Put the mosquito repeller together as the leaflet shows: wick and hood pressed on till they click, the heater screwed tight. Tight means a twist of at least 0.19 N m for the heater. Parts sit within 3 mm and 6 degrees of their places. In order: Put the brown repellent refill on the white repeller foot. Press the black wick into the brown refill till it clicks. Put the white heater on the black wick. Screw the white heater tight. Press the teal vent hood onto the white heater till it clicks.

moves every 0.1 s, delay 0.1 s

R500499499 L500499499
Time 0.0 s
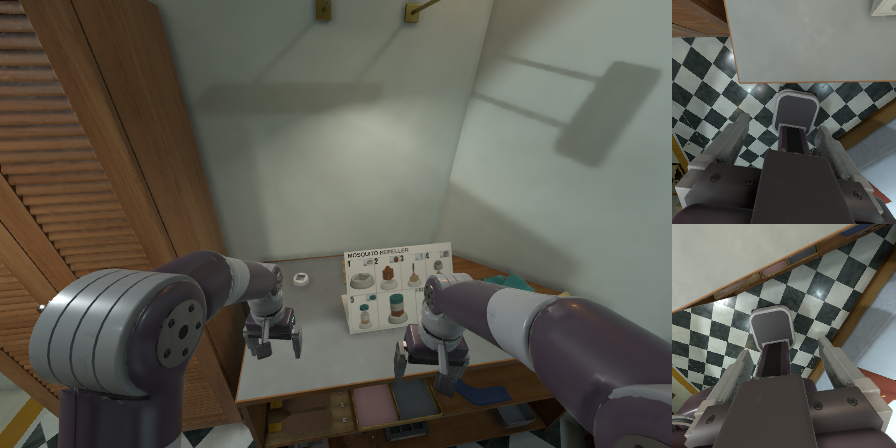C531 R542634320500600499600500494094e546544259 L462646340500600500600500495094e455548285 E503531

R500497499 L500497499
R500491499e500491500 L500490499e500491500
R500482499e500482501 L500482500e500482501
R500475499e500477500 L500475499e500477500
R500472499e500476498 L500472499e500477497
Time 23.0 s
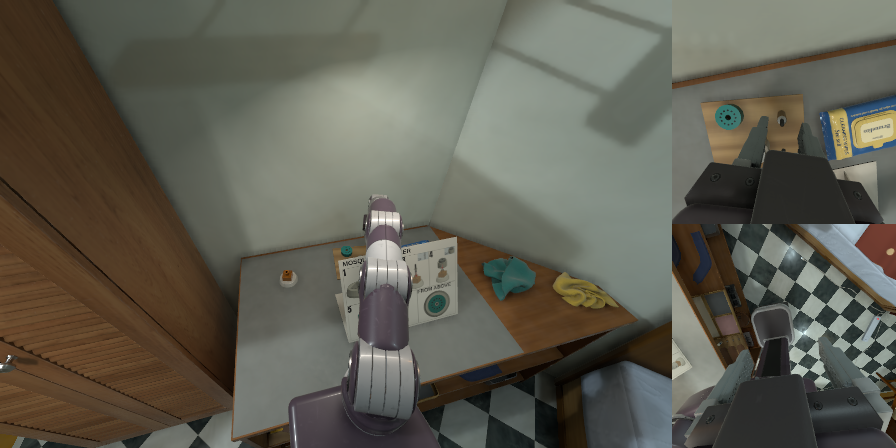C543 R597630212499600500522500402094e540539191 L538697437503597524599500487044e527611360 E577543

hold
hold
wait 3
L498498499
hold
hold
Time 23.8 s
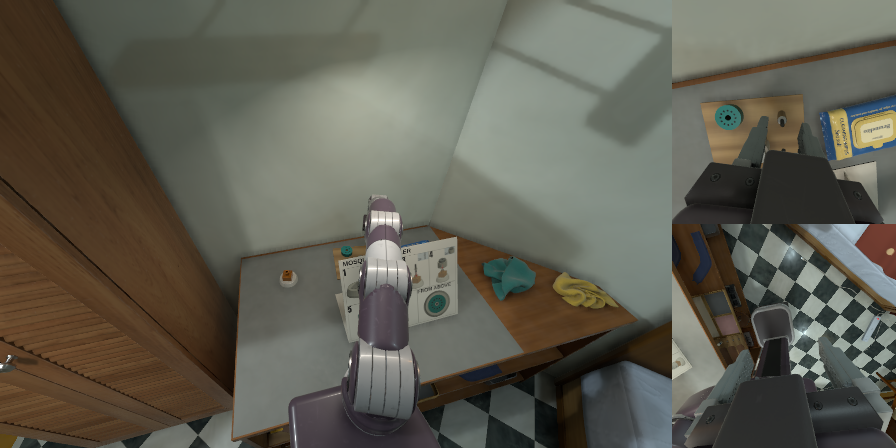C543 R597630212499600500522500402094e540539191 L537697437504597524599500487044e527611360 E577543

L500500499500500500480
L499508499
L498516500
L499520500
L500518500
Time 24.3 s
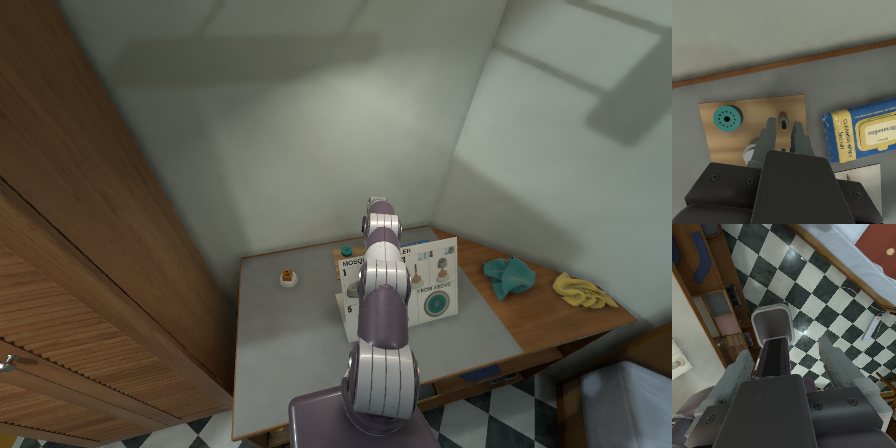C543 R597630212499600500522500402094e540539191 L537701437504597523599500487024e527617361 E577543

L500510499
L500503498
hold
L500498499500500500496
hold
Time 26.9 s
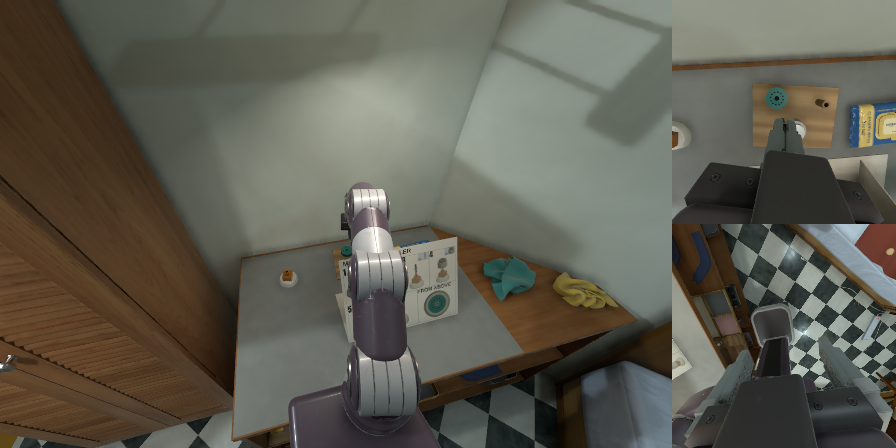C543 R597629212499600500522500402094e541539191 L509686425500597524600499503005e512589354 E577543

L448502476499493500500
L449502477499493501500
L450503478500493501500
L449501479500493501500
L448500477500493501500
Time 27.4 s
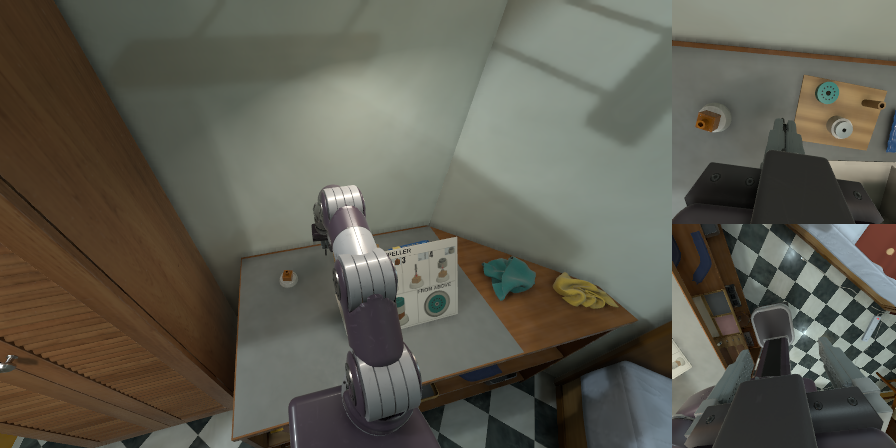C543 R597629212499600500522500402094e541539191 L482688413497597523599499515005e498585349 E577543

L447499479500493501500
L448501479500492500500
L450502479500492500500
L452503480500492501500
L463504483500495501500
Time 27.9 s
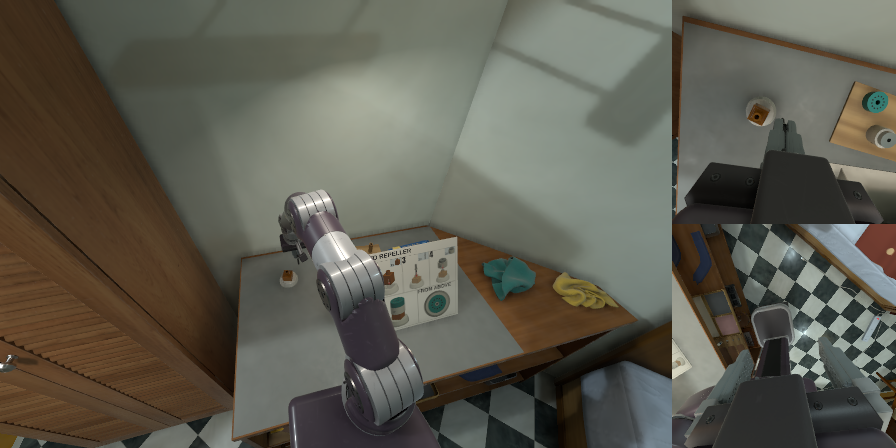C543 R597629212500600500522500402094e541539191 L455689403494597523596499529005e484586344 E577543

L475505487
L488504493500499501500
hold
L501499499
hold
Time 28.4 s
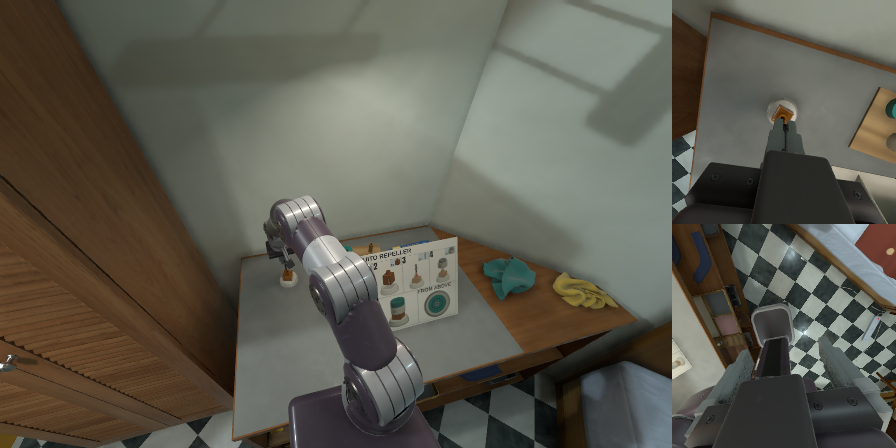C543 R597629212500600500522500402094e541539191 L449690400493597523595500531005e480587342 E577543

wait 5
L502499500
hold
hold
L501499499
hold
hold
L501501499
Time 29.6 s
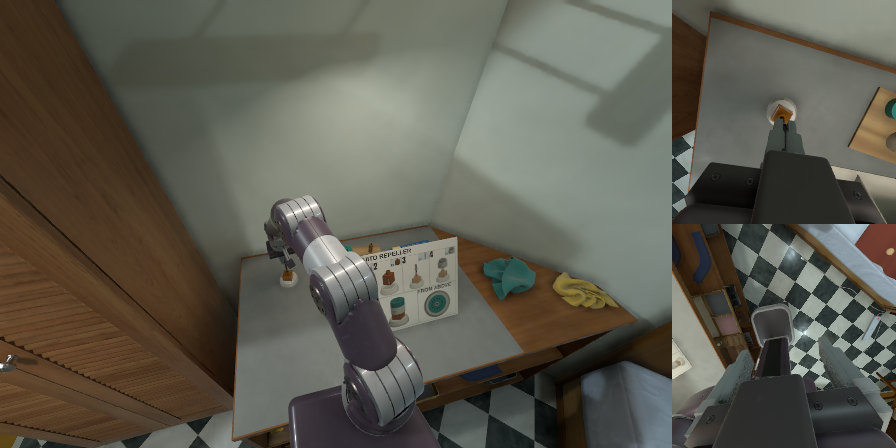C543 R597629212500600500522500402094e541539191 L449690400493597523595500531005e480587342 E577543

L500503499
L500504498
L500503498
L500503498
L501504498
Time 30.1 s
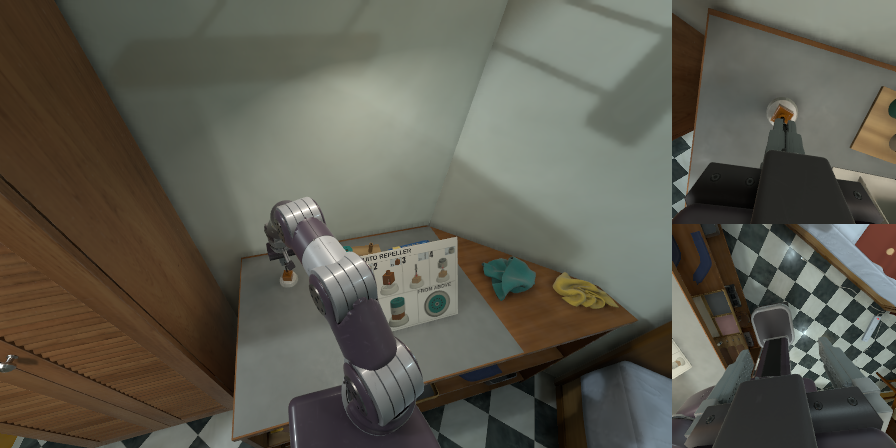C543 R597629212500600500522500402094e541539191 L449693399493597523595500531005e479589343 E577543

L501505498
L501505499
L500505500
L500506500
L500505500500500500500
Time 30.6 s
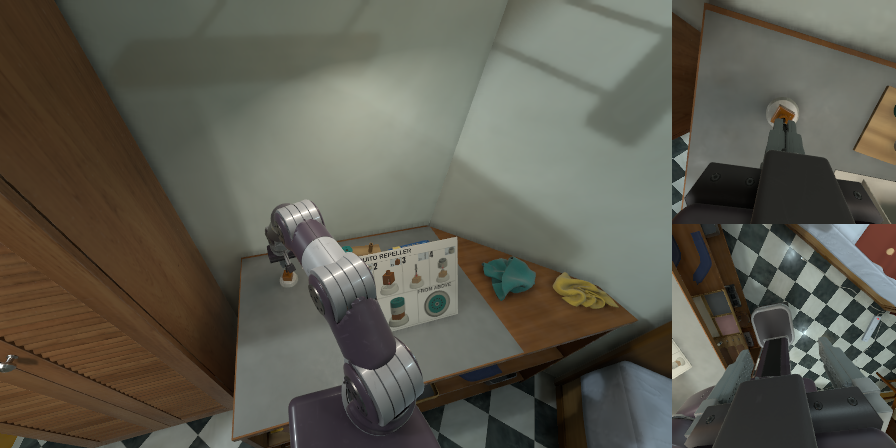C543 R597629212500600500522500402094e541539191 L449696399493597523595500531005e479591343 E577543

L501505499
L501505499
L501505499
L501504499
L500504499
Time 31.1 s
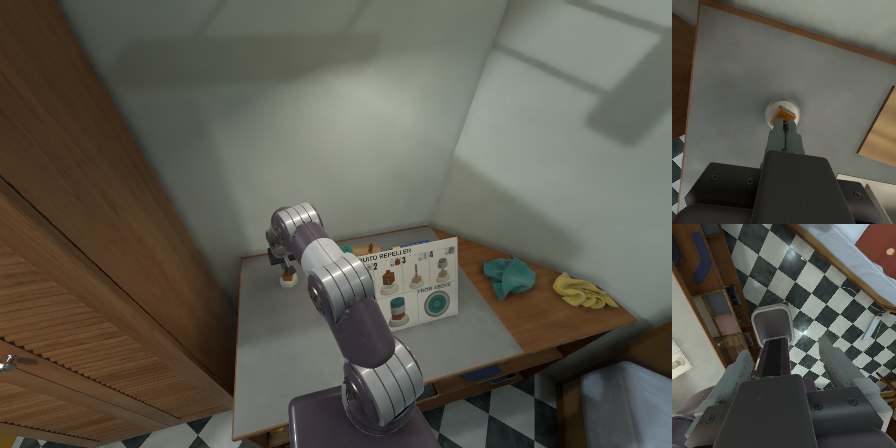C543 R597629212500600500522500402094e541539191 L449699399493597523595500531005e479594344 E577543

L500504499
L501504499
L502504499
L502504499
L501504499
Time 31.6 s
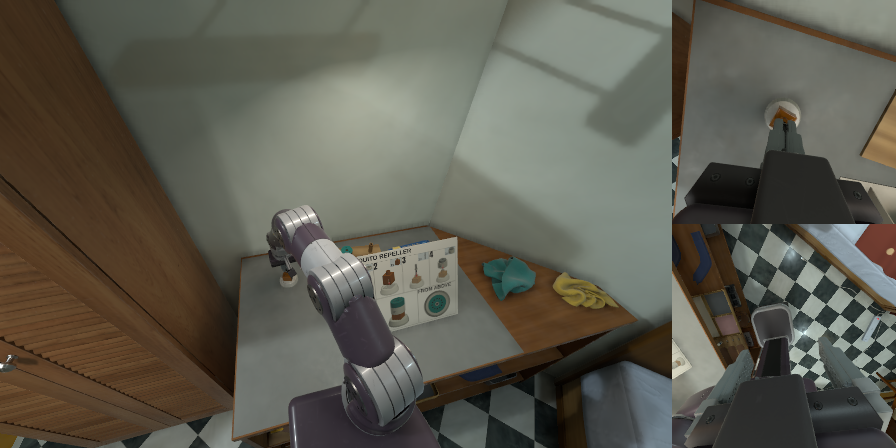C543 R597629212500600500522500402094e541539191 L449702399493597523595500531005e478596345 E577543

L501505500
L500505500
L500504499
L500504498
L501504498
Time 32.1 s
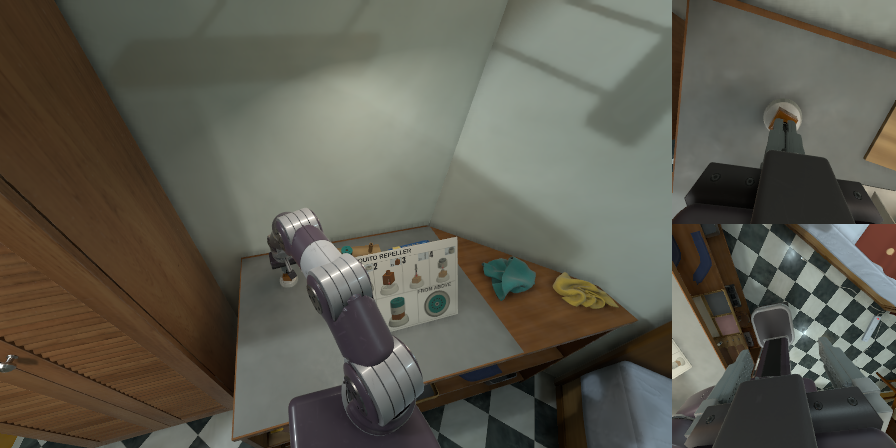C543 R597629212500600500522500402094e541539191 L449705399493597523595500531005e478598345 E577543

L501504498
L501498499
hold
hold
hold
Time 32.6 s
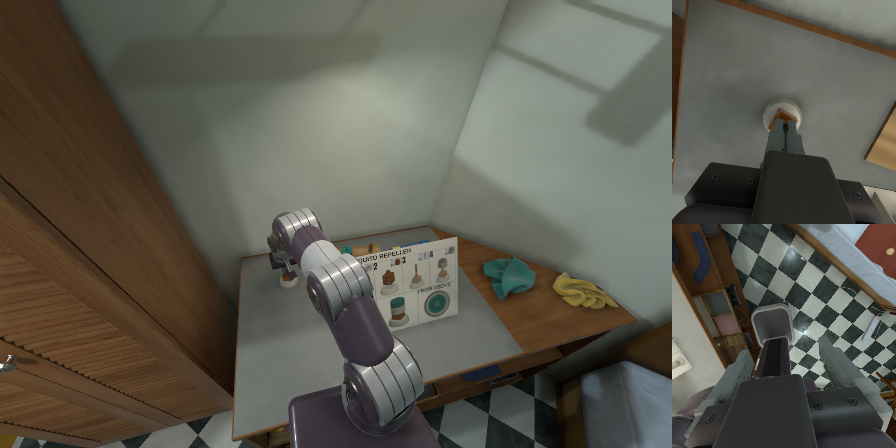C543 R597629212500600500522500402094e541539191 L449705399493597522595500531005e478598345 E577543

hold
hold
L500499499500500500515
hold
hold
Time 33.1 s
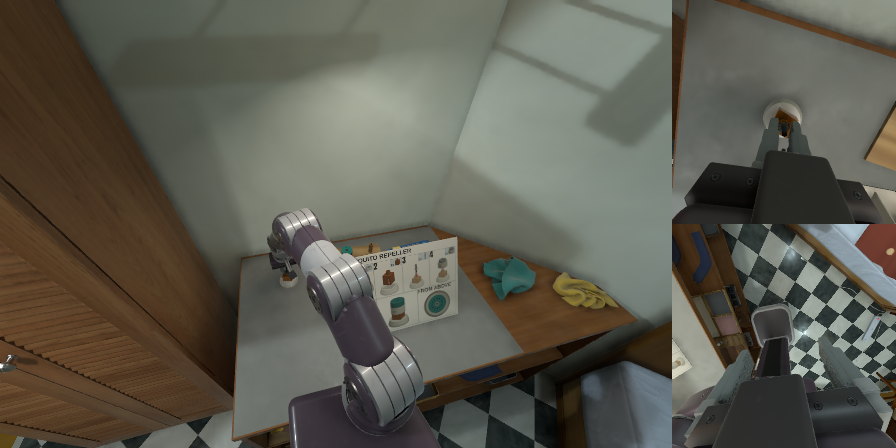C543 R597629212500600500522500402094e541539191 L449705399493597523595500531020e478598345 E577543

hold
L501493499
L502482499
L503473499499501500506
L506470499498502500500
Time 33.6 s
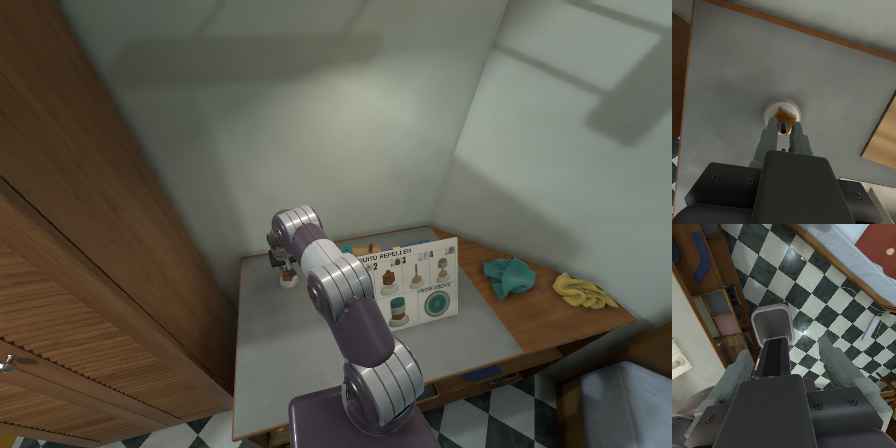C543 R597629212500600500522500402094e541539191 L449699399493597522595500530023e479593344 E577543

L513476502498503500507
L524488504498503500500
L535498506497504500510
L545503509495507499500
L550506511494508499507
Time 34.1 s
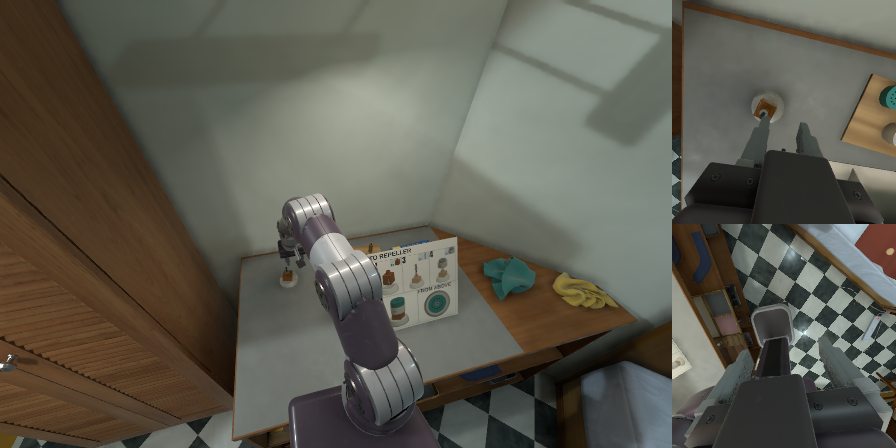C543 R597629212500600500522500402094e541539191 L463694402495598517597501523040e487588346 E577543

L551508511495508500500
L550509511496507500506
L550510510496507499500
L549509510496507498506
L550509511496506498500
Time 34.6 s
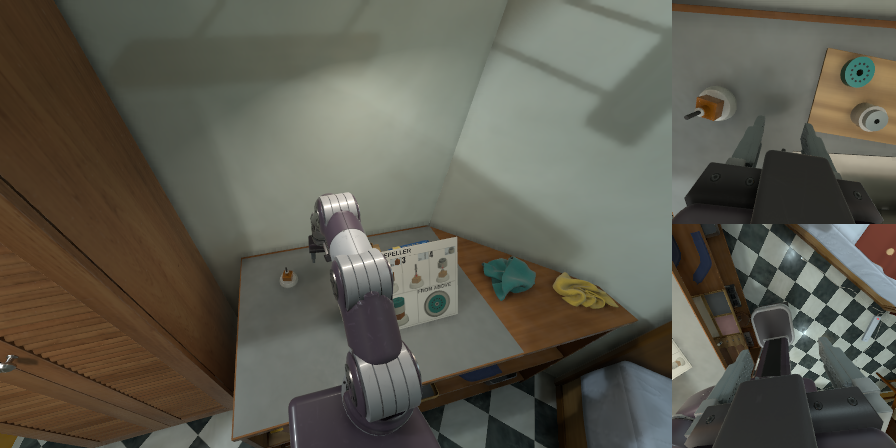C543 R597629212500600500522500402094e541539191 L489699408497600509600502510059e501593353 E577543

L551509512496506499508
L552509512496507499500
L552509512496508498507
L550508512496508498500
L542508510497506498500
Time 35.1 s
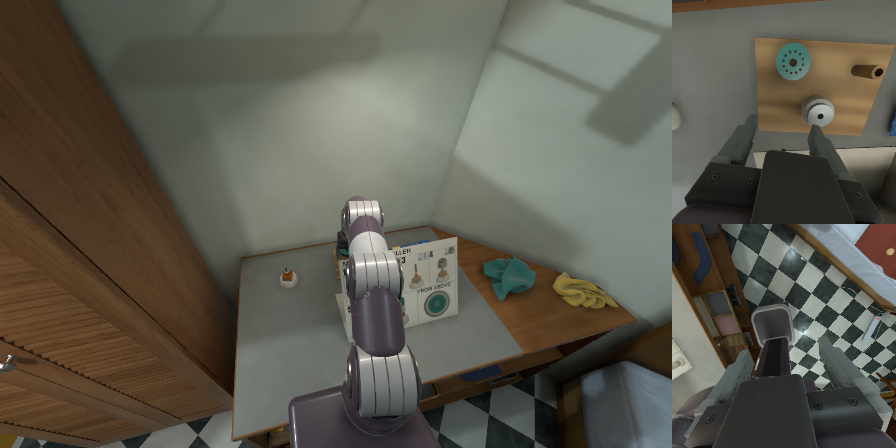C543 R597629212500600500522500402094e540539191 L516704415499600501600501497074e516603359 E577543

L529508508499503499500
L516506504500501499500
L506502501
hold
hold
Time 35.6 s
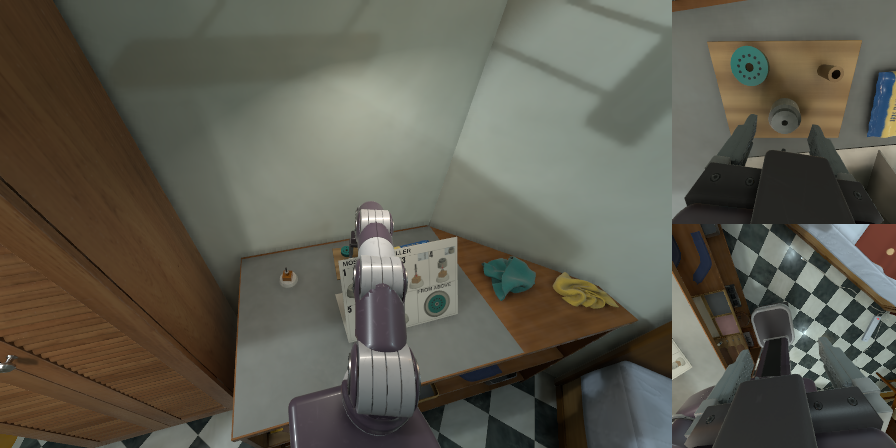C543 R597629212500600500522500402094e541539191 L524707417500600500600500494074e521609360 E577543

hold
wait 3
L499499499
hold
hold
hold
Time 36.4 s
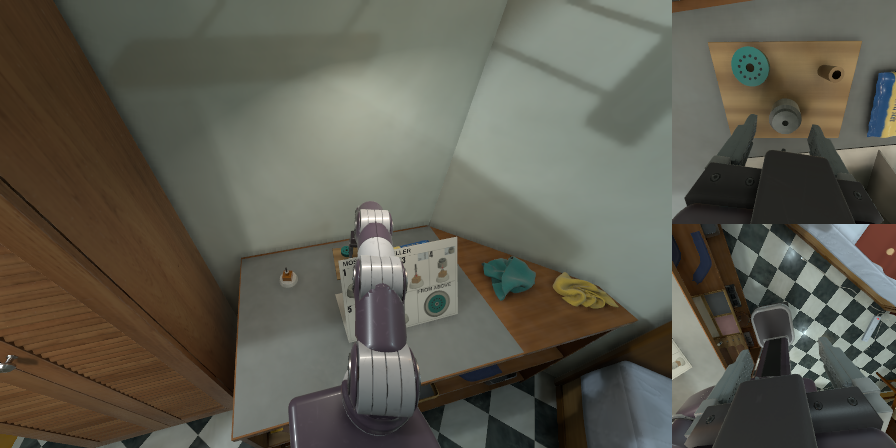C543 R597629212499600500522500402094e541539191 L524707417500600500600499494074e521609360 E577543

L500506499500501500493
L500514499
L500519499
L500519498
L500517498
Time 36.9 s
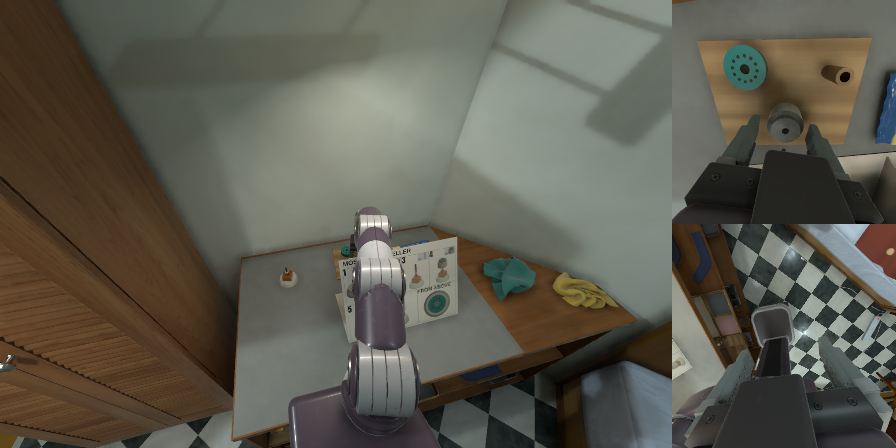C543 R597629212500600500522500402094e541539191 L524714417500600499600500493067e521616361 E577543

L500514498
L500507499
hold
hold
L500499499500500500496
hold
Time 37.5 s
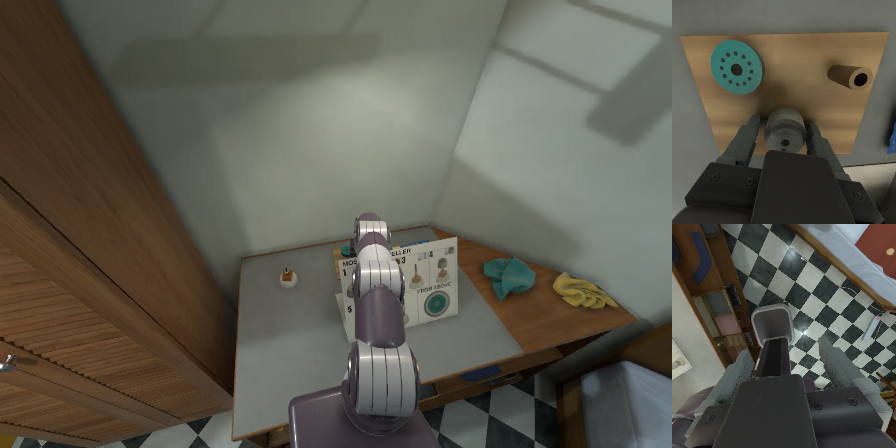C543 R597630212500600500522500402094e541539191 L524718417500600500600500493067e521619361 E577543

hold
hold
L500499499500500500468
hold
hold
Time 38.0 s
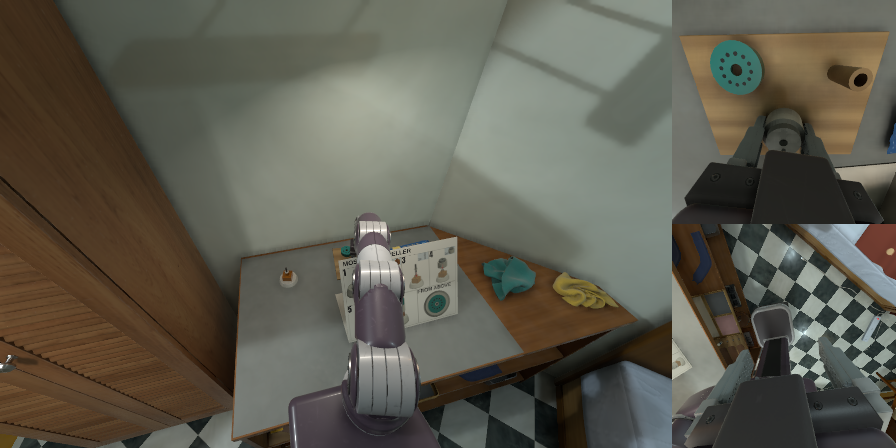C543 R597630212500600500522500402094e541539191 L524718417500600499600500493050e521620361 E577543

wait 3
L490492497500499500500
L480484494500497500500
L470480491500492500500
L462480487500487500500
L456480486500485500500
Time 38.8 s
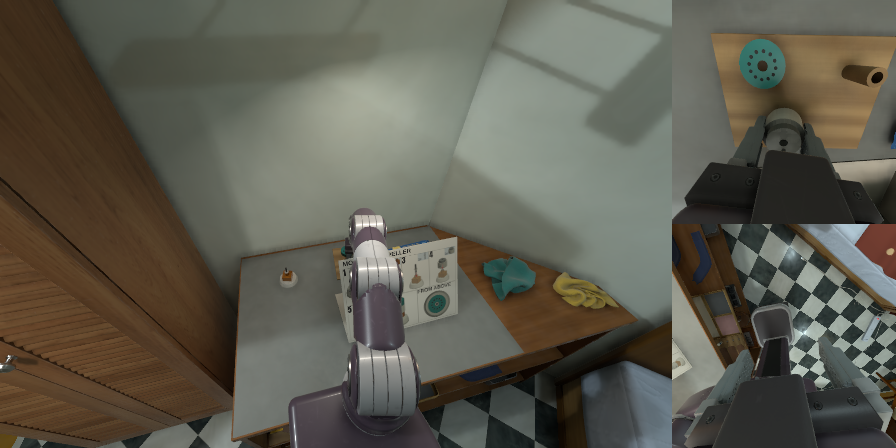C543 R597630212499600500522500402094e540539191 L515713414501600500600499501050e514610360 E577543

L452481486499485501500
L451482487499485501500
L452482488500486500500
L452482488500487500500
L450483487499487501500
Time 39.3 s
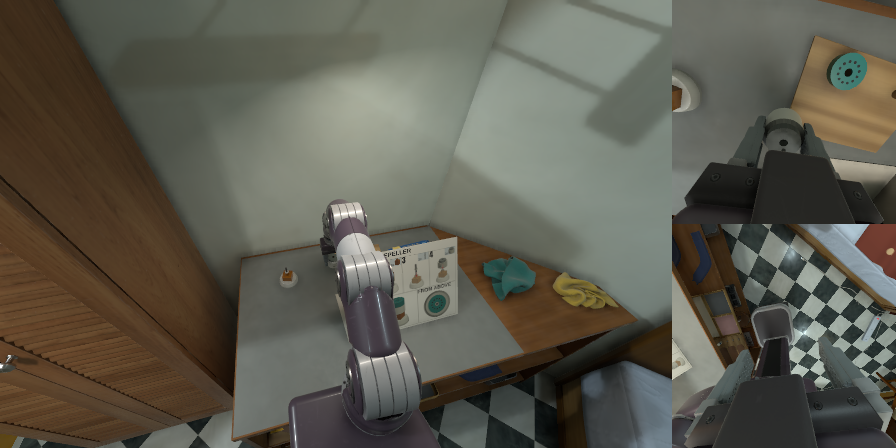C543 R597629212499600500522500402094e541539191 L490703408501600500596499527050e499600355 E577543

L449483487499487501500
L450484488500486500500
L451484489500485500500
L452485489500484501500
L456489490499485501500
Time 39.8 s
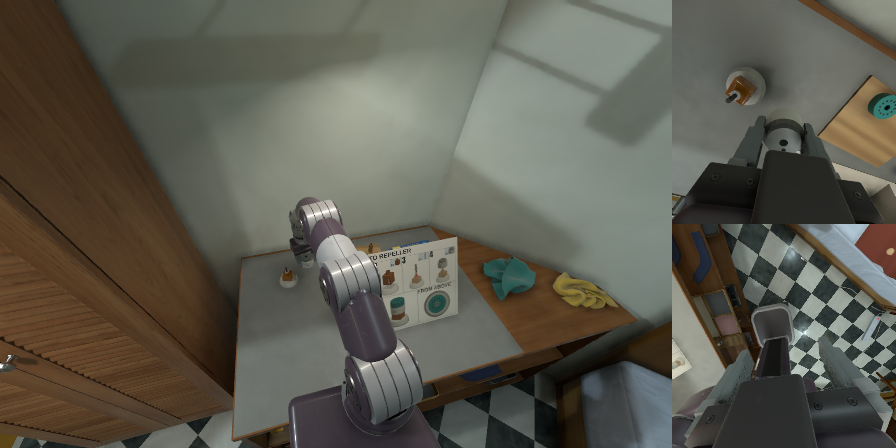C543 R597629212500600500522500402094e541539191 L464695402501600500586499551050e485597350 E577543

L461495491500487501500
L472504493500491501500
L483509495500494500500
L493507497500497500500
L498502498
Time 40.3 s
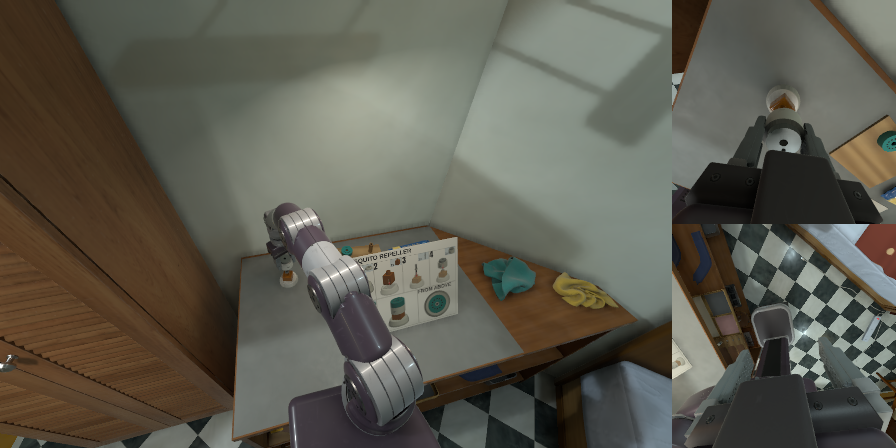C543 R598629212500600500522500402094e541539191 L449696399501600499575500566050e478602348 E577543

hold
hold
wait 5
L502499499
hold
hold
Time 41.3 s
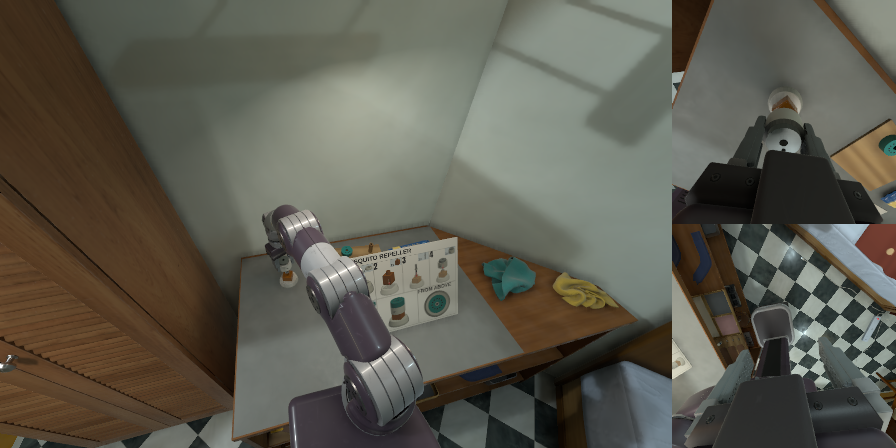C543 R597629212500600500522500402094e541539191 L448697399501600499575500566050e478602348 E577543

hold
L502499499
L504501498
L505503497500499501500
L503503497
L501503498
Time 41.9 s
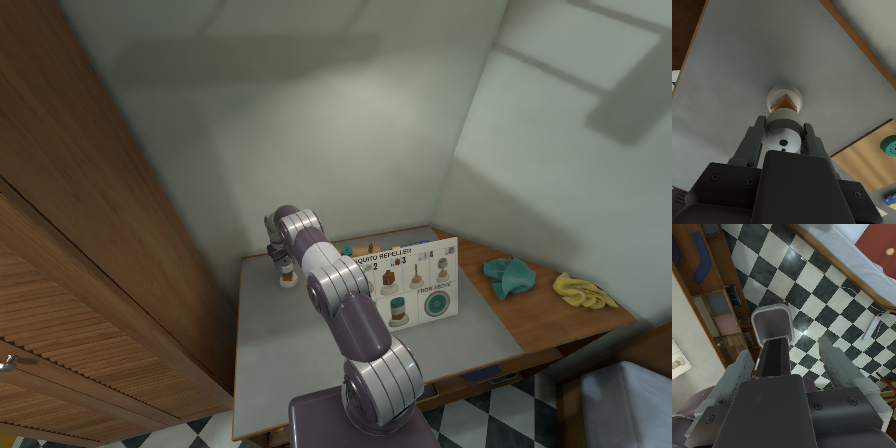C543 R597629212500600500522500402094e541539191 L450698398500600499575500567050e479601348 E577543

L500504498
L500504499
L501504499
L502504499
L502504499
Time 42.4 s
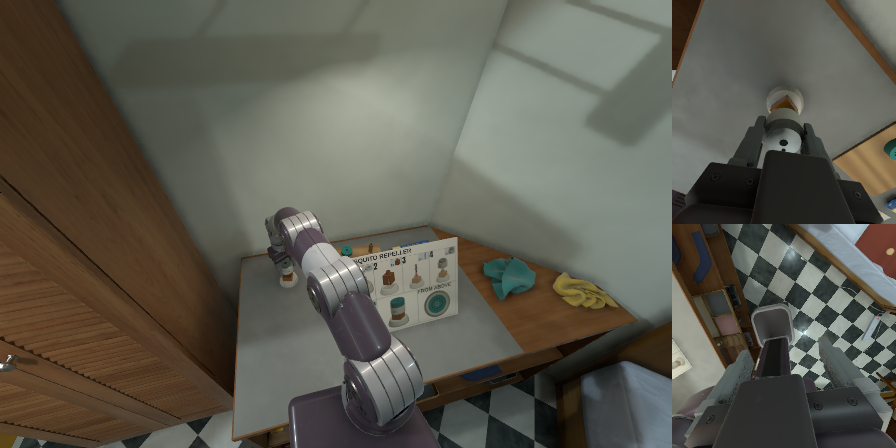C543 R598629212500600500522500402094e541539191 L450701398500600499575500567050e478603349 E577543

L502504499
L501504499
L500503499501500500500
L501499499500500500500
L501499499
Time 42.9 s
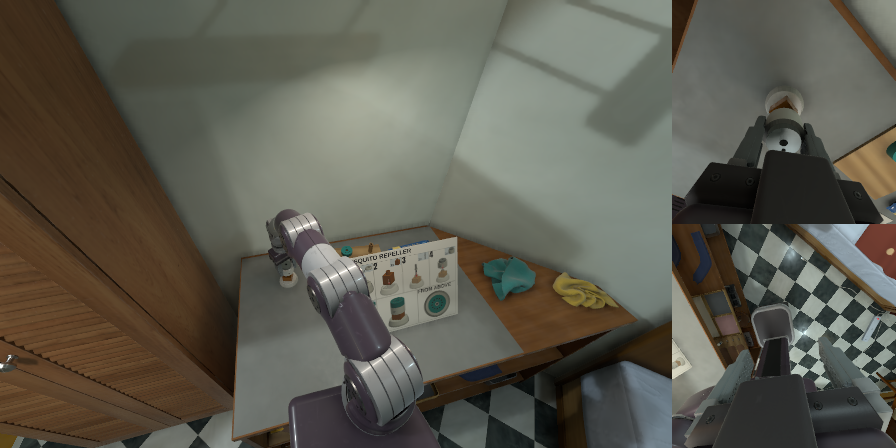C543 R597630212500600500522500402094e541539191 L450702398500600500575500567050e478604349 E577543

L500499500500500500500
L500499499
hold
hold
hold
L499498499
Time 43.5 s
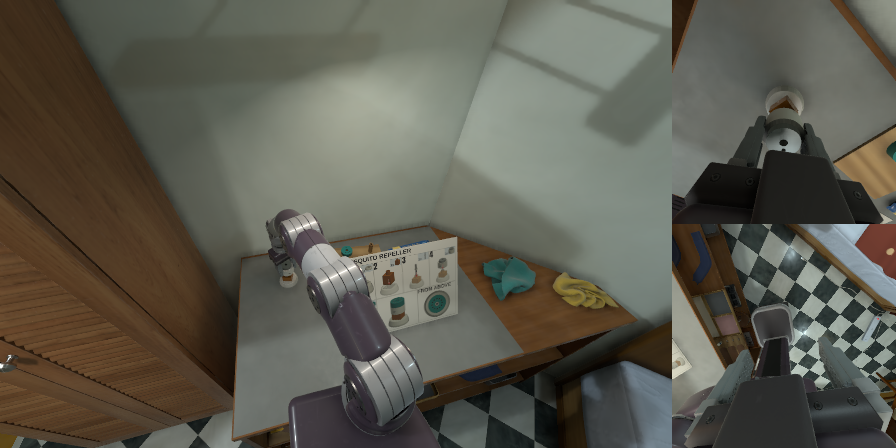C543 R597629212500600500522500402094e541539191 L450702398500600500575500567050e478604349 E577543

L498497499
L499498500
L500501500
L501504500
L501505500
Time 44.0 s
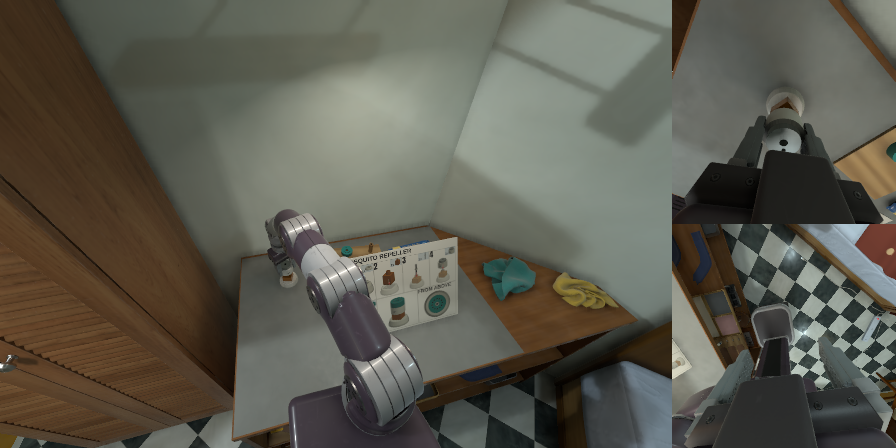C543 R597629212500600500522500402094e541539191 L449703398500600499575500567050e478605349 E577543

L501504499
L501501499
hold
hold
L501499499
L501500500
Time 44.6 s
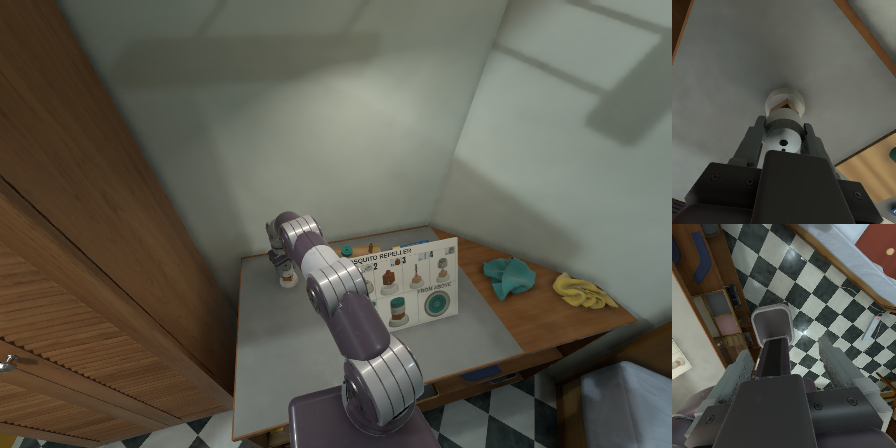C543 R597629212500600500522500402094e541539191 L449705398500600500575500567050e478606349 E577543

L500501500500503500500
L500501500500511500500
L500500499500517500500
L500500499501519500500
L500500498501519500500
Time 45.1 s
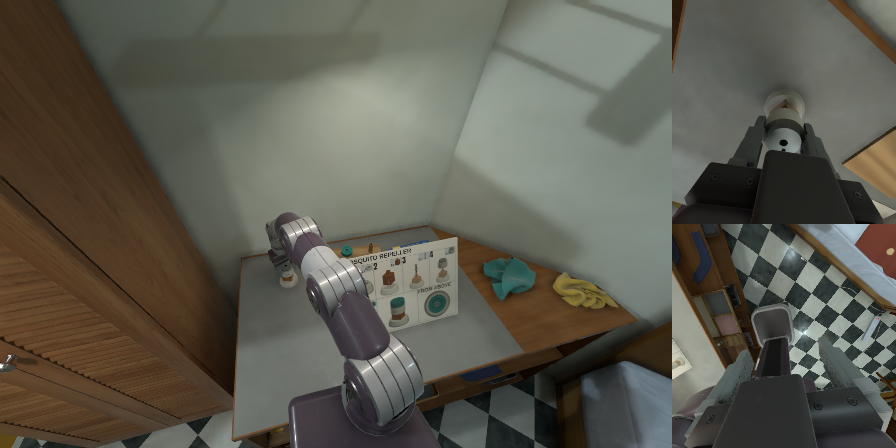C543 R597629212500600500522500402094e541539191 L449705398500600500585500553050e478608349 E577543

L501500498500519500500
L501500498500519500500
L502500499500519500500
L502500500500519500500
L501500500500520501500
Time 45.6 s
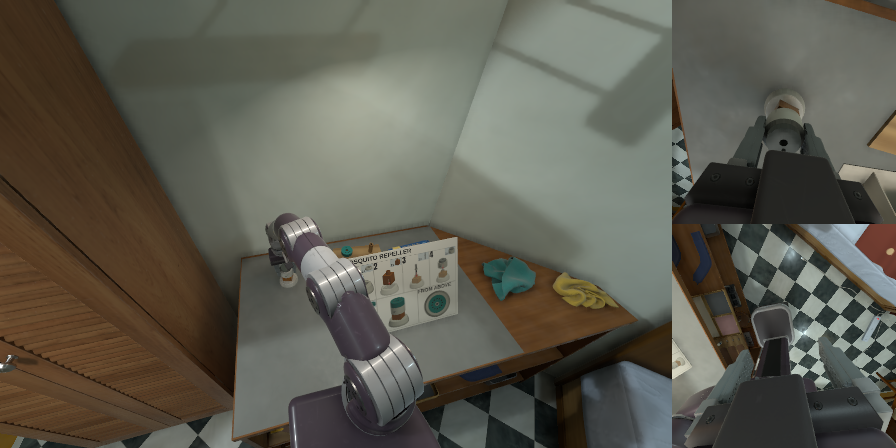C543 R597629212500600500522500402094e541539191 L449706398501600500598499520050e478608349 E577543

L500501500500520501500
L499500499500519500500
L499500499500519500500
L500500499500519500500
L501500499500516500500
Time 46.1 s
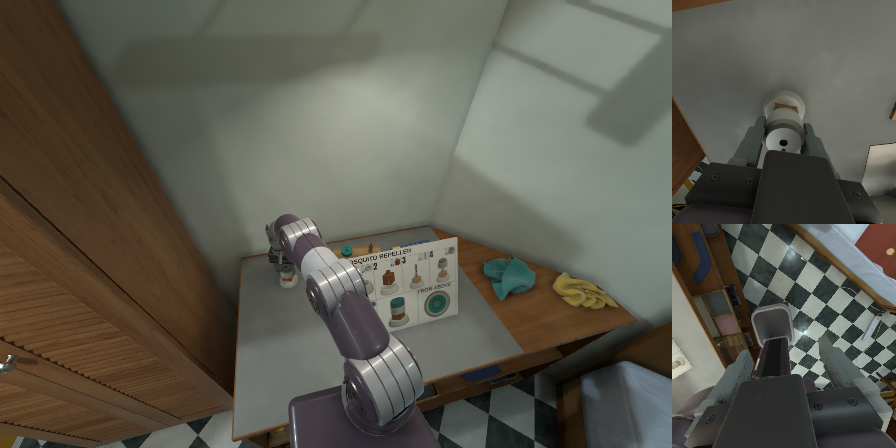C543 R597629212500600500522500402094e541539191 L449707398500600500599500484050e477609349 E577543

L501500499500509500500
hold
hold
L501500499500501500500
L501500499500516500500
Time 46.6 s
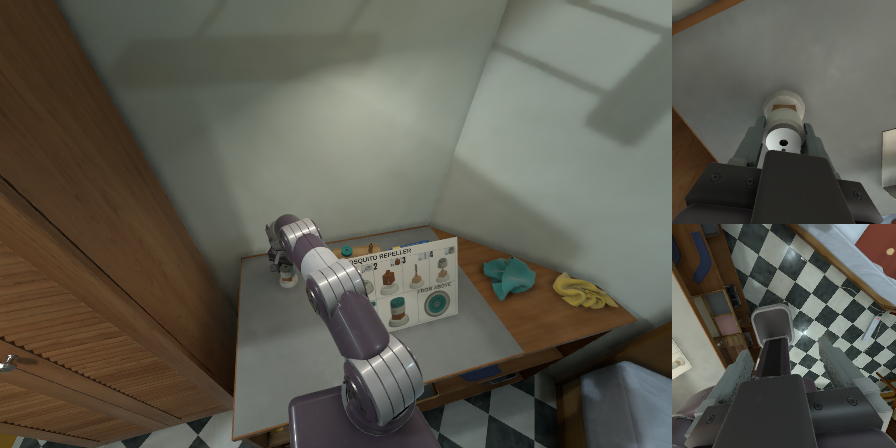C543 R597629212500600500522500402094e541539191 L449707398500600499596500473050e477609349 E577543

L501501499500534500500
L500501499500545500500
L500501499500548500500
L500501500500548500500
L501501500500548500500
